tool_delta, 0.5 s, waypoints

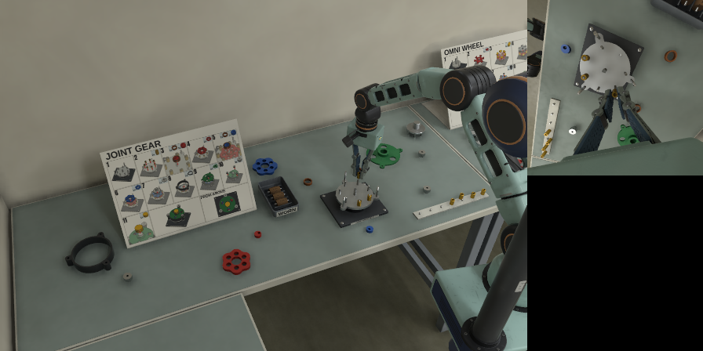R 280 1118 1247, 0 100 1, -84 -1 54, 11. Base. Camera 1224, -2 67 74, 100 2 0

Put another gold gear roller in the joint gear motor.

R501502504500500500489
